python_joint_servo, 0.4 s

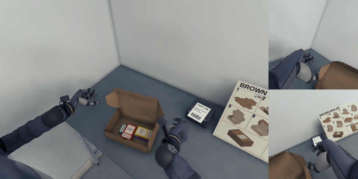R joints 29 55 -55 128 -3 -64 137, 534 -170 1043, 56 59 -57, 72 -69 0, 24, tips 15 20 125, 15 74 126, 6 43 74, -10 40 66, -22 39 60. L joints -4 41 -20 134 -13 -56 114, 505 204 1062, 67 -54 -51, -69 -71 -15, 40, tips 15 -20 124, 21 -74 125, 4 -74 125, -12 -75 122, -28 -76 109. Torso joints 806. Base. Camera 114 -277 1655, 61 39 -69, 47 -88 -9
right.servo_j([0.507, 0.951, -0.960, 2.233, -0.048, -1.114, 2.395])
right.gripper.move(0.024)
right.move_thumb(0.015, 0.020, 0.125)
right.move_index(0.015, 0.074, 0.126)
right.move_middle(0.006, 0.043, 0.074)
right.move_ring(-0.010, 0.040, 0.066)
right.move_little(-0.022, 0.039, 0.060)
left.servo_j([-0.073, 0.709, -0.355, 2.340, -0.226, -0.970, 1.994])
left.gripper.move(0.040)
left.move_thumb(0.015, -0.020, 0.124)
left.move_index(0.021, -0.074, 0.125)
left.move_middle(0.004, -0.074, 0.125)
left.move_ring(-0.012, -0.075, 0.122)
left.move_little(-0.028, -0.076, 0.109)
torso.move(0.806)
base.move(0.000, 0.000, 0.000)

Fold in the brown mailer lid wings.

right.servo_j([0.506, 0.951, -0.960, 2.234, -0.050, -1.114, 2.395])
right.move_middle(0.006, 0.043, 0.075)
right.move_little(-0.021, 0.039, 0.060)
left.servo_j([-0.004, 0.637, -0.387, 2.337, -0.158, -1.201, 2.001])
left.gripper.move(0.039)
left.move_index(0.021, -0.075, 0.125)
left.move_ring(-0.012, -0.074, 0.122)
left.move_little(-0.028, -0.077, 0.109)
